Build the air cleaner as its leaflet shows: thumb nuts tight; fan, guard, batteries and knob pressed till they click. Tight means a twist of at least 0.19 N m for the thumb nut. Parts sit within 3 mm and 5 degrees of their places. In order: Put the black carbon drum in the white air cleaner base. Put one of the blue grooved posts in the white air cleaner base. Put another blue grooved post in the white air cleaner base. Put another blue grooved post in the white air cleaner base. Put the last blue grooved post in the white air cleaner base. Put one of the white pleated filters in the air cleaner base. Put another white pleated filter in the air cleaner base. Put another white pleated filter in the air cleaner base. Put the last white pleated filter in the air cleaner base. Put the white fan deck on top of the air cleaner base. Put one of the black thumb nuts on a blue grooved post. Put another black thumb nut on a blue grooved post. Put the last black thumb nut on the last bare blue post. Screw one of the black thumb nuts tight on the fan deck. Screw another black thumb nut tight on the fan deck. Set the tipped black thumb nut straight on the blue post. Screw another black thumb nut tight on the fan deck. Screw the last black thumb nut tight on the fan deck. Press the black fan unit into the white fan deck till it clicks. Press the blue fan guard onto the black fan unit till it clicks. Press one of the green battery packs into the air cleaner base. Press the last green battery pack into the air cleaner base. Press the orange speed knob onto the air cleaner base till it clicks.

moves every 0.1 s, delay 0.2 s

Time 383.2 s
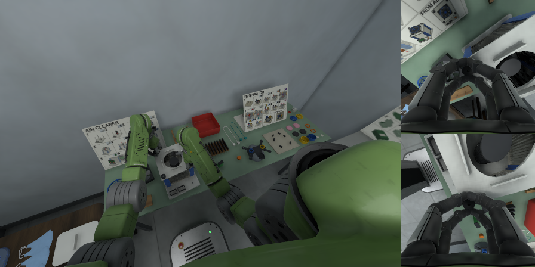C552 R482680334500600500486500599000t518494645i518503645m482507648r482499645e525643274 L429681353500600500598500481000t519503646i518494646m482496646r482506647e439621276 E479552

R502497501500454500500t500500498i500498497m500493493r500501497 L501497500500456500500t500504499i500502497m500499498r500499497
R502496501500442500500t500489501i500513501m500509498r500486501 L501496499500444500500t500515501i500488501m500487501r500511500
R502496499500440500500t500489501i500514502m500511499r500485502 L501495499500441500500t500514501i500485502m500486501r500513501
R502496499501439500500i500513502 L501495499500441500500
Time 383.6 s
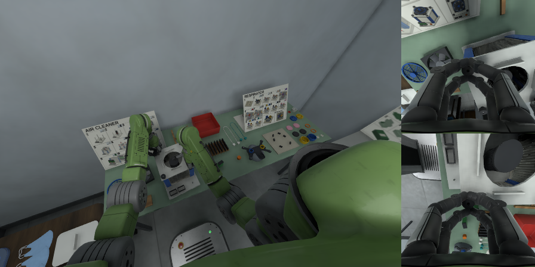C552 R483680334500600500430500572006t518488646i518509645m482510645r482491645e525641274 L429680352501600500591499542006t519512646i518490645m482489646r482510646e438623276 E479552

R501497499500440500500m500505501 L501497499500441500500
R500498499500441500500i500502500 L500498499500441500500
R500499499500441500500e501488499 L499499499500442500500
R500499498500441500500 L500499499499442500500
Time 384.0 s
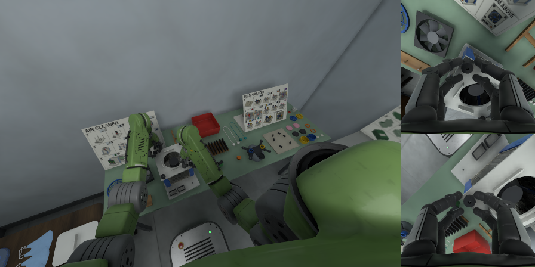C552 R483679334500600500400500494021t518482646i518519646m482518647r482483646e525638273 L429679353500600501529499596020t519518646i518482646m482482646r482518647e438625276 E479552

R500499498500441500500 L500499499500441500500
R500500498501440500500 L501499499500441500500
R500499499501440500500 L500499498500442500500
R500499499500441500500 L500499499500442500500
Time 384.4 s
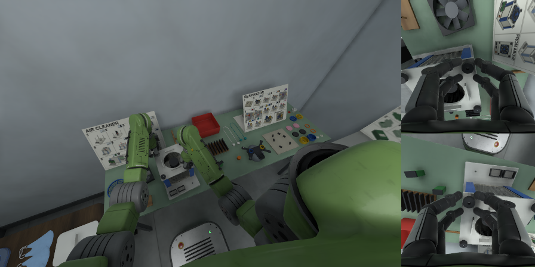C552 R483679334500600500430500428021t518482646i518519646m482518647r482483646e526634272 L429679353500600500457500590020t519518646i518482646m482482646r482518647e438626276 E479552

R500499499500441500500 L500500499500441500500
R500500499500441500500 L500499499500441500500
R500500499501441500500 L500499499500441500500
R501499499500441500500 L500499499500442500500
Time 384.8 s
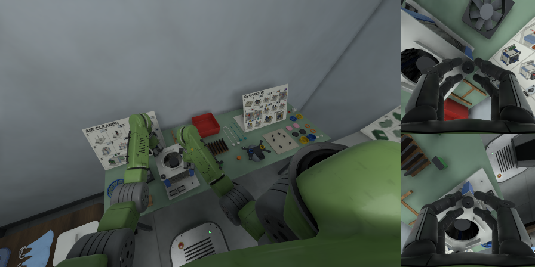C552 R482679334500600500508500400021t518482646i518519646m482518647r482483646e526631272 L429679352500600500404500529020t519518646i518482646m482482646r482518647e438628276 E479552

R501499499500441500500 L501500498500442500500
R500500499500441500500 L501500498500442500500
R500502499500441500500 L500501499500441500500
R500502498500441501500 L500502500500441500500
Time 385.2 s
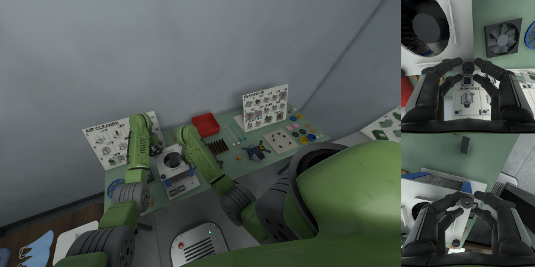C552 R482680334500600500580500440020t518482646i518519646m482518647r482483646e527627271 L429680352500600500414500448020t519518646i518482646m482482646r482518647e438629276 E479552

R500503499500440501500 L500503499500441499500
R500503499501440500500e501491499 L500503499501442500500
R501503499501442500500 L500502499501443500500
R500501498500445500500 L500501498500445500500
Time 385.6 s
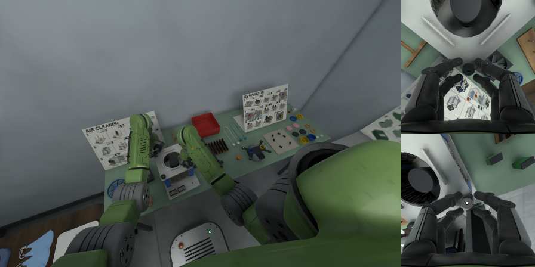C552 R482681334500600500595500531020t518482646i518519646m482518647r482483646e527624271 L429681353500600500491500400020t519518646i518482646m482482646r482518647e438629276 E479552

R501500499500451500500 L500499498500450500500
R500499499500466500500 L500499499500466500500
R500499499500482500500 L501499499500483500500
R500499499500493500500 L500499499500494500500
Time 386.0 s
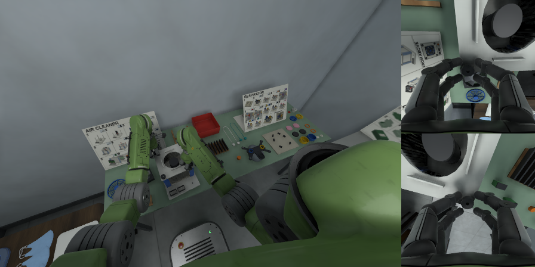C552 R482681334500600500564500577020t518482646i518519646m482518647r482483646e527621271 L429681353500600500546500411020t519518646i518482646m482482646r482518647e438630277 E479552

L500500499500498500500
hold
R501500499500500500500
hold
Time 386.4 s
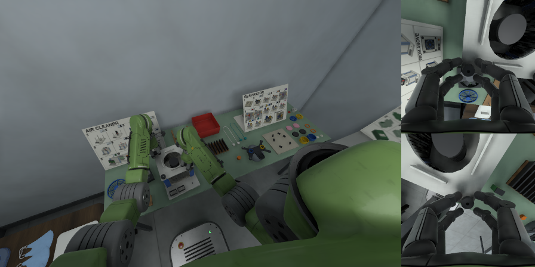C552 R482681334500600500559500581020t518482646i518519646m482518647r482483646e527621271 L429681353500600499552499414020t519518646i518482646m482482646r482518647e438630277 E479552

hold
R500499499500501500500t500502500i500498500m500497500r500502500 L500499498501501500500t500498500i500502500m500502500r500497500
R500499499500505500500t500504500i500496500m500495500r500504500 L500499498501505500500t500496500i500505500m500504500r500495500
R500499499500522500500t500504500i500496500m500495500r500504500 L500499498500522500500t500496500m500504500r500495500
R500499499500540500500t500504500i500496500m500495500r500504500 L500498499500539500500t500496500i500505500m500504500r500495500
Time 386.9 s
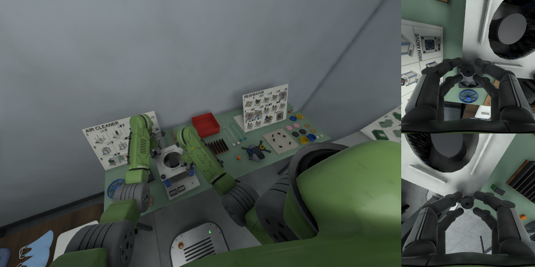C552 R483681334500600500561500580017t518484646i518517646m482516647r482484646e527621271 L429681352500600500549500413016t519516646i518484646m482483646r482516647e438630276 E479552

R500499499500549500500t500504500i500496500m500495500r500504500 L500499499500549500500t500496500i500505500m500504500r500495500
R500499499501551500500t500504500i500496500m500495500r500504500 L500499499500551500500t500496500i500505500m500504500r500495500
R501500499501551500500t500504500i500496500m500495500r500505500 L501499499500551500500t500496500i500505500m500504500r500494500
R501500499500551500500t500504500i500496500m500495500r500505500 L501499499500551500500t500496500i500505500m500505500r500494500
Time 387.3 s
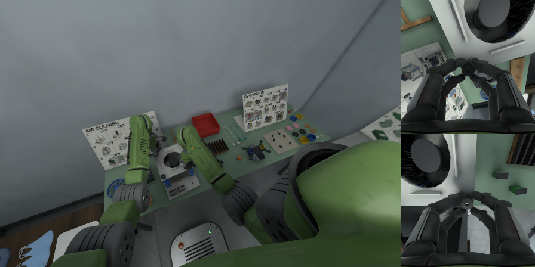C552 R482681334500600500596500528007t518490646i518512646m482510647r482489646e527624271 L429681352500600500488500401005t519511646i518490647m482488646r482510647e438630276 E479552

R500499499500551500500t500504500i500496500m500496500r500505500 L501499499500551500500t500496500i500505500m500505500
R500499499500551500500t500499500i500495500r500504500 L500499499500551500500t500496500m500505500r500500499
R500499499500551500500t500499500i500495500 L500500499500552500500t500497499i500505498m500505498r500493497
R500499500500551500500t500506497i500493496m500489495r500508496e499504502 L500500499500552500500t500489495i500518491m500516492r500481491
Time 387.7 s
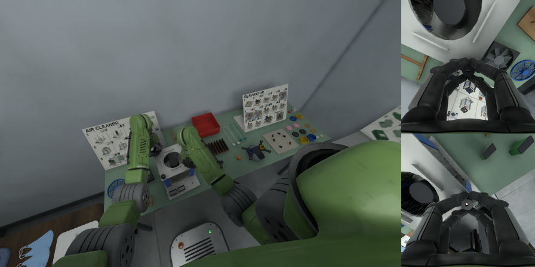C552 R483681334500600500590500457000t519493647i518508647m482507648r482494647e527627271 L429681353500600500425500434000t519507647i518494647m482493647r482507648e438629277 E479552

R500499500500552500500t500517492i500480488m500475486r500521487 L501499499500551500500t500480488i500530481m500527483r500468481
R501499501500552500500t500525486i500470479m500464475r500533477 L501499499500551500500t500474484i500537473m500535475r500462473
R501499501500551500500t500525485i500468477m500462473r500535475 L501499499501551500500i500536474
R502499500500551500500 L501499499501551500500t499477486i500533476m500533477r500466475
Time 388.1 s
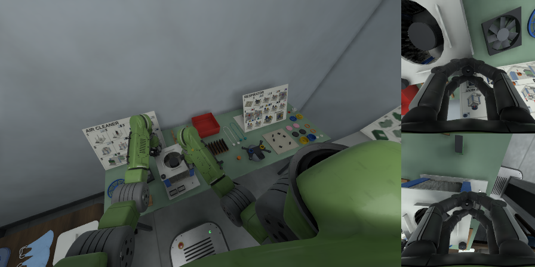C552 R482681334500600500538500407000t519495646i518505645m482506647r482496646e527630271 L429681353500600500400500501000t519504645i518497645m482496645r482503646e438628276 E479552

R502499500501551499500r500534476 L501499499500551501500
R502499500500551499500 L501499499500551501500t499477485i500534475
R502499500500551500500 L501500499500551500500m500533477e500500500
R503499500500551500500e499506502 L501500499500551500500r500464474
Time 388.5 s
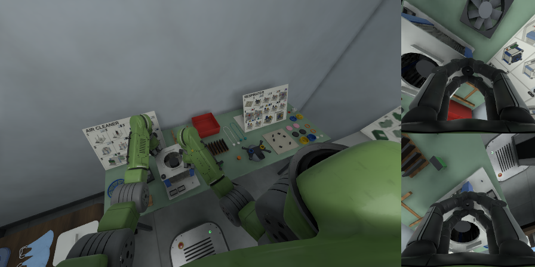C552 R482681334500600500467500406000t519496645i518505645m482505647r482496646e527633272 L429681353500600500426500567000t519504645i518496646m482496645r482504646e439627276 E479552

R503499500500551500500 L501499499500551500500
R502499499500552500500 L501498499501551500500
R502500498500552500500 L501499499501551500500
R501499498500551500500m500465474r500532477 L501499499500552500500
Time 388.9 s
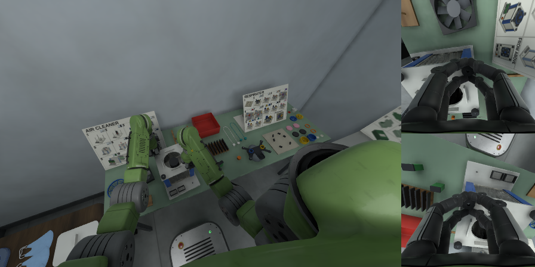C552 R483681334500600500412500452000t519496645i518505645m482504646r482498645e526636272 L429681352501600500490500599000t519504645i518495646m482496645r482505647e438626276 E479552

R501500499500551500500t500524485m500464474 L501499499500552500500
R501500499500551500500 L501499499500551500500e500499500
R501500499500551500500i500470479e498504502 L501499499501551500500
R501499499500551500500 L501499499501551500500
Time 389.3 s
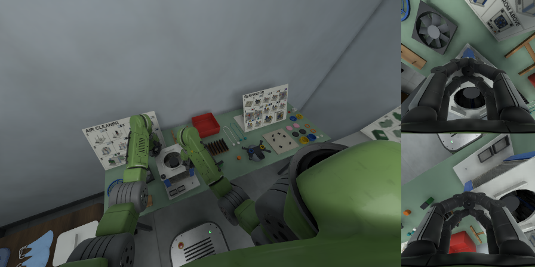C552 R483681334500600500403500523000t519497645i518503644m482506647r482498645e526639273 L429681352501600500559500581000t519504645i518495646m482496645r482505647e438624276 E479552

R501499500500551500500m500462473 L501499499500551500500
R501500500500551500500 L501499499500551500500
R501499500500551500500 L501499499500551500500
R501499500500548500500 L500499499500548500500
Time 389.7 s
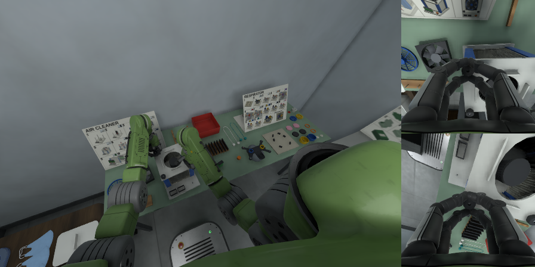C552 R483681334500600500443500582000t519495646i518503644m482506647r482497645e525641273 L429681353501600500598499520000t519504645i518495646m482496645r482505647e438623276 E479552

R501499501500531500500 L501499499500531500500
hold
Lt500479487i500533478m500530480r500466477
Lt500484491i500527484m500524486r500472483
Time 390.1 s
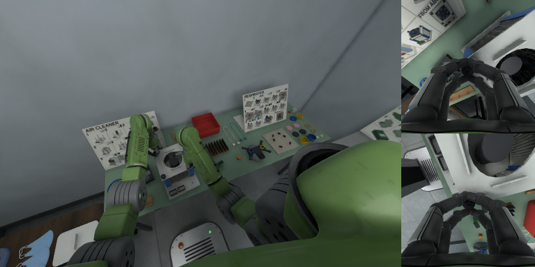C552 R482681334500600500486500599000t519495646i518502643m482506647r482497645e525642274 L429681353501600500597499475000t519504645i518495646m482496645r482505647e438622276 E479552

R502499500501496500500i500471480m500462473 L500499499500496500500i500526484r500473483
R502498500501476500500t499517489i500480488m500472482r500523485 L500498499500477500500t500490494i500518489m500516491r500481489
R502497500500454500500t499501497i500500499m500494494r500502497 L501497499500455500500t500503499i500501497m500500498r500499496
R502496499500442500500t500489500i500515503m500510499r500487501 L501496499500443501500t499511500i500488500m500488500r500512499
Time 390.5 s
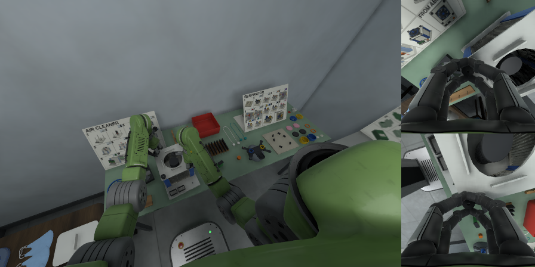C552 R482681334500600500465500594000t519495646i518501643m482506647r482496645e525642274 L429681352501600500600499496000t519506646i518495646m482495646r482505647e438622276 E479552

R502496499500439500500t500487502i500517504m500512500r500486502 L501495499500441501500t499511501i500487501m500488501r500513500
R502496499500439500500i500515503 L501495499500441500500
R501497499500440500500i500507501 L501496499500441500500
R500498499500440500500t500499500i500502500m500502500 L500498499500441500500
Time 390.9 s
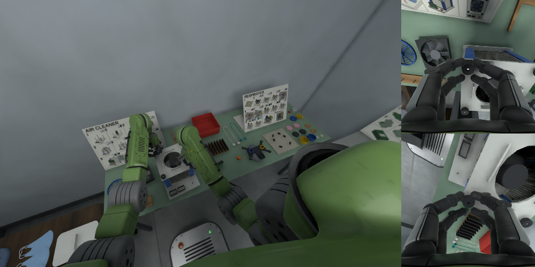C552 R483679334500600500411500545018t519483647i518517647m482516647r482484646e525639273 L429680352500600500577500564016t518517646i518484646m482484646r482517646e438624276 E479552

R499499499500440500500i500499500 L500499499500441500500
R500499498500440500500i500499500e501489499 L500499499500441500500
R500499499500440500500 L500499499500441500500
R501499499500440500500 L500499499500441500500
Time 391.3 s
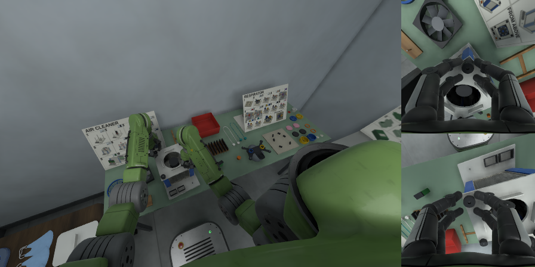C552 R483679334500600500408500462020t519482647i518518647m482518647r482482647e526635272 L429679352500600500503500600019t518518646i518482647m482482646r482518646e438625276 E479552

R501499499500440500500 L500500498500440500500
R500499499501440500500 L500499499500440500500
R500500498500441500500 L501499499500441500500
R500500499500441500500 L501499499500441500500
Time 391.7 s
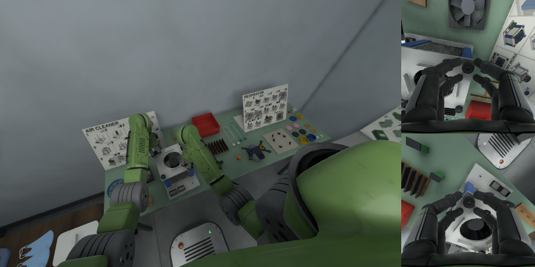C552 R483679334500600500469500405020t519482647i518518647m482518647r482482647e526632272 L429679352500600500426500568019t518518646i518482647m482482646r482518646e438627276 E479552

R500499499500441500500 L500499499500441500500
R500499499500440500500 L500499499500441500500
R501499499500440501500 L500500498500441500500
R500500499500440501500 L500501498500441500500
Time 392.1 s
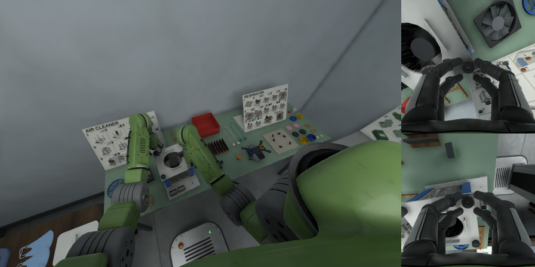C552 R482679334500600500560500420020t519482647i518518647m482518647r482482647e527628271 L429679353500600500402500479019t518518646i518482647m482482646r482518646e438628276 E479552

R500502499501440500500e501489499 L500501499500441500500
R500503499501440500500 L500502499500441500500
R501503499500441500500 L500503499500441500500
R501502499500441500500 L500502499501440500500
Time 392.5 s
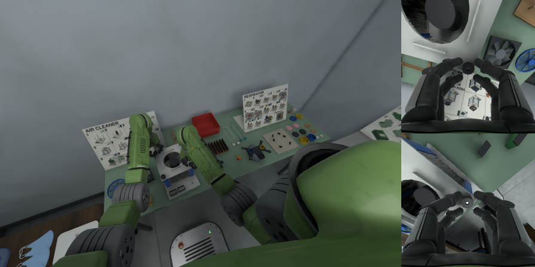C552 R482680334500600500598500482020t519482647i518518647m482518647r482482647e527624271 L429680352500600500441499419019t518518646i518482647m482482646r482518646e438629277 E479552

R500502499500441500500 L501502499501441500500
R500501499500443500500 L501502498500444499500
R500500499500450501500 L500500499500451500500
R501500499500466501500 L500499499500466500500
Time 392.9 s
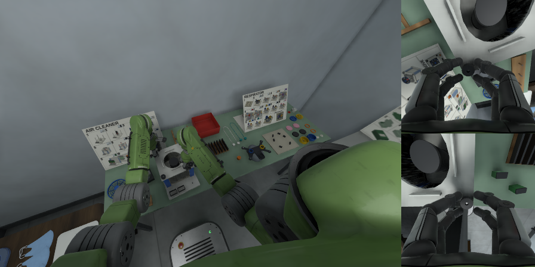C552 R482681334500600500579500561020t519482647i518518647m482518647r482482647e527621271 L429682352500600500521500402019t518518646i518482647m482482646r482518646e438630276 E479552

R501499498500482500500e500503501 L500498499501482500500
L500499499501493500500
R500499499500498500500 L500500498500498500500
hold
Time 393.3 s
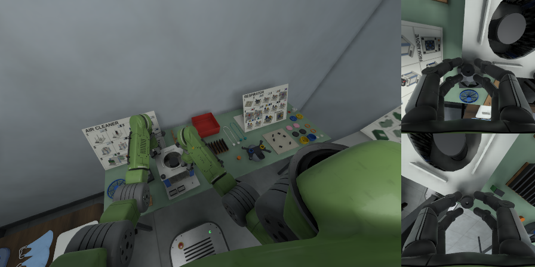C552 R483680334500600500555500584020t519482647i518518647m482518647r482482647e527620270 L429681352500600500552500414019t518518646i518482647m482482646r482518646e438630276 E479552

L500499499
hold
hold
R500500499500501500500t500503500i500497500m500497500r500503500 L500499498500501500500t500497500i500503500m500502500r500498500
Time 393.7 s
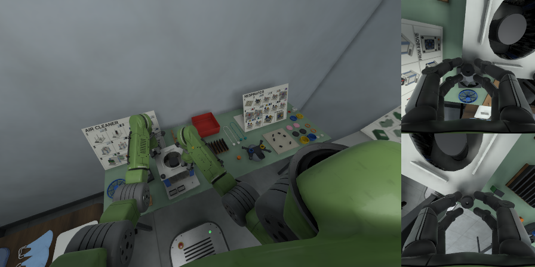C552 R483680334500600500554500584020t519482647i518518647m482518647r482482647e527620271 L429680353500600500552500414019t518518646i518482647m482482646r482518646e438630277 E479552

R500499499500505500500t500505500i500495500m500495500r500505500 L500499499500505500500t500495500i500505500m500504500r500496500
R500499499500522500500t500505500i500495500m500495500r500506500 L500499499500522500500i500505500m500504500r500496500
R500499499501540500500t500505500i500495500m500495500r500506500 L501499499500540500500t500495500i500505500m500504500r500496500
R500500499500549500500t500505500i500495500m500495500r500506500 L501499498500549500500t500495500i500505500m500504500r500496500
R500500499500551500500t500505500i500495500m500495500r500506500 L500499499500551500500t500495500i500505500m500504500r500496500
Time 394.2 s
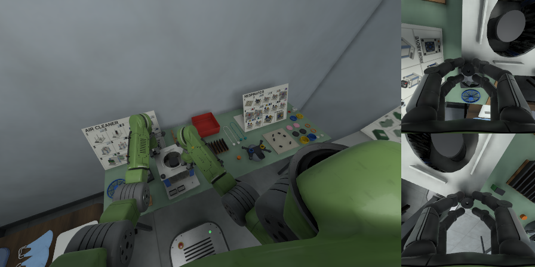C552 R483680334500600500570500571010t519487647i518513647m482514647r482487647e527622271 L429680353500600500533500406010t518513646i518487647m482486646r482515646e438630277 E479552

R501499499500551500500t500505500i500495500m500495500r500506500 L500499499500551500500t500495500i500505500m500504500r500495500
R501499499500551500500t500503500i500494500m500495500 L500500499500551500500t500495500i500505500m500505500r500495500
R500499499500551500500t500506498i500493497m500493497r500508497 L500499499501551500500i500504500m500505500r500495500
R500499500500551500500t500516492i500478488m500478488r500522488 L500499499500551500500m500505500r500495500
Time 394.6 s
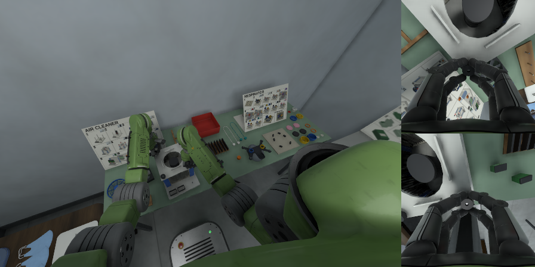C552 R483680334500600500600500497000t519493647i518507647m482508647r482494647e527625271 L429680353500600500454500411000t518506647i518492647m482491646r482509647e438629277 E479552

R500499500500551500500t500525485i500467478m500466478r500533477 L500499499500551500500t500494497i500510496m500507497r500492497
R500500501500552499500t500527483i500465475m500463475r500536474 L500500499500552500500t500483491i500525486m500521488r500478488
R500499501500551499500m500464475 L500500499500551500500t500475485i500535476m500532478r500467478
R501499501501551500500 L501499499500551501500t500474483i500538472m500534475r500465475
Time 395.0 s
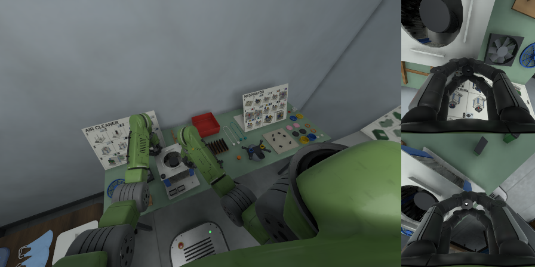C552 R483680334499600500578500438000t519495646i518505646m482506646r482497646e527628272 L429680353500600500410500457000t518505647i518493648m482495646r482507647e438628277 E479552

R502499500501551500500 L501499499501551501500i500538473
R502499499500551500500 L501499499500551500500m500533477
R502499500500551500500 L501499499500551500500
R502499501500551500500 L501499499500551500500
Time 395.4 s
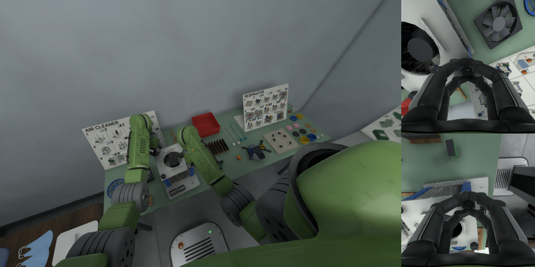C552 R482680334500600500517500401000t519496646i518505646m482505645r482498645e527632271 L429680353500600500404500528000t518503646i518494647m482496645r482505646e438628276 E479552

R502500501500551500500 L501499499500551500500
R502500500500552500500r500532476 L501499499500551500500
R502500499500552500500e499503502 L501499499501551500500
R502500499500551500500e499499501 L501499499501551500500e500500501
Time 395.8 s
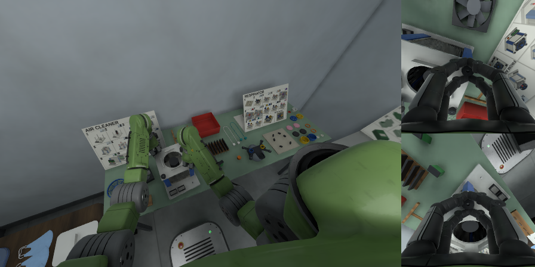C552 R482680334499600500439500421000t519496646i518505646m482506646r482499645e527635272 L429680352500600500455500589000t518503646i518494647m482496645r482505646e438626276 E479552

R502500499500551500500 L501499499500551500500
R502500499500551500500 L501499499500551501500
R501499499499551500500 L501498499500552500500
R501499499499551500500 L501499499500552500500
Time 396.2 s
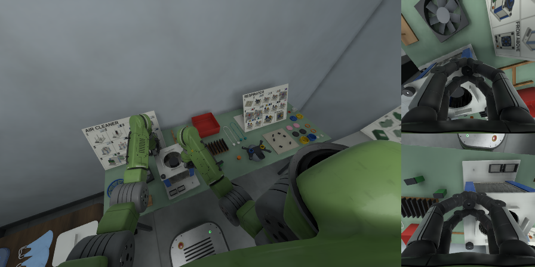C552 R483680334500600501404500473000t519496646i518505646m482507646r482498645e526636272 L429681353500600500517500599000t518503646i518494647m482496645r482505646e438626276 E479552

R501499499500551500500 L500499499501551500500
R500499500500551500500 L500499499501551500500
R500499500500551500500r500534475 L500499499500551500500
R501499501500551500500 L501499499500551500500
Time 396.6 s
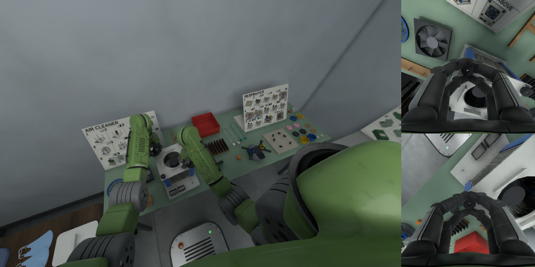C552 R483680334500600500410500544000t519496646i518505646m482507646r482498646e526639273 L429681353500600500579500562000t518503646i518494647m482496645r482505646e438624276 E479552

R501499501501551500500 L501499499500551500500
R501499501501548500500 L500499499500548500500
R501499500500531500500 L500499499500531500500
R502499500500512500500 L501499499500512500500
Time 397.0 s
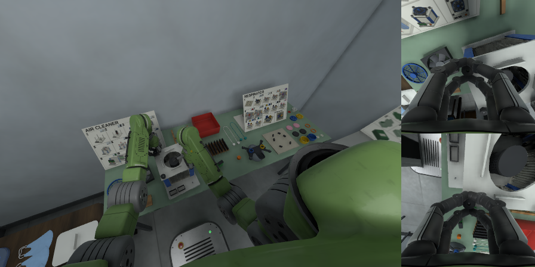C552 R483680334500600500470500595000t519496646i518505646m482507646r482498646e525642274 L429681353500600500599500486000t519503646i518494647m482496645r482505646e439622276 E479552

L501499499t500478486i500535476m500530480r500469479
Lt500482490i500529483m500524486r500475485
R502499500500496500500t499525484i500466476m500464475r500533476 L501498499500496500500t500483490
R502498500500476500500t499516489i500475484m500474483r500523484 L501498499500477500500t500490494i500520488m500516491r500483490
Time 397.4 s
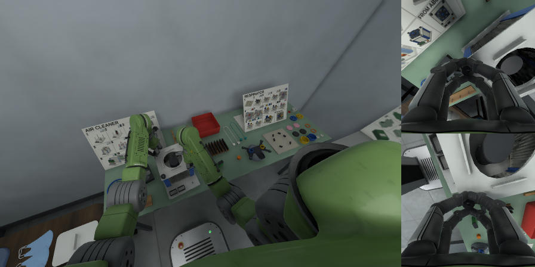C552 R482680334500600500481500598000t519496646i518505646m482507646r482498646e525642274 L429681352501600500597499475000t519503646i518494647m482496645r482505646e438622276 E479552

R502497500500454500500t500500497i500496496m500494495r500502496 L501497499500455500500t500504498i500503496m500500498r500499497
R502496499500442500500t500488501i500511501m500509500r500487501 L501495499500443500500t500513501i500490500m500488501r500511501
R502496499500440500500t500488501i500513501m500511501r500486501 L502494499500441501500t500512501i500488500m500488501r500512501
R501496499501440500500i500512502r500488502 L501496499500441501500i500489501
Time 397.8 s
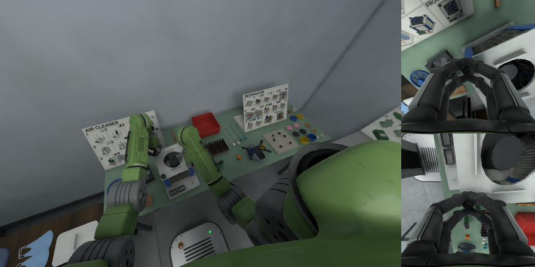C552 R483680334500600500442500582000t519493645i518506645m482507645r482495645e526640273 L429680352501600500599499517000t519507645i518494646m482494645r482507645e439623276 E479552

R500496499500440500500i500506501r500494501 L501497499500440500500
R500498499500440500500i500502500 L500498499500440500500
R500499499500441500500 L500499499500441500500
R500500499500441500500 L500499499500441500500
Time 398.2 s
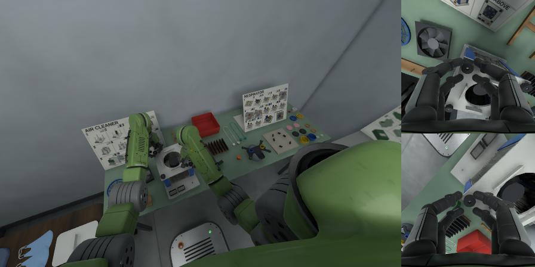C552 R482678334500600500401500510020t519482646i518518647m482517647r482483647e525636273 L429679353500600500552500585019t519517647i518482646m482483646r482517646e438625276 E479552

R500499499500441500500 L500499499500441500500
R500499499500441500500 L500499498500441500500
R501499499501441500500 L500499498500441500500
R501499499501441500500 L500499499500440500500
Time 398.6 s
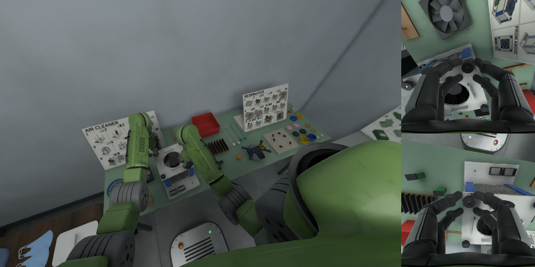C552 R483678334500600500427500432020t519482646i518518646m482517647r482482647e526633272 L429679352500600500471500596020t519518647i518482646m482482646r482518646e438626276 E479552

R501500499500441500500 L500499499500440500500
R500499499500441500500 L500500499500441500500
R500499499500441500500 L500499499500441500500
R500499499500440500500 L501499499500441500500
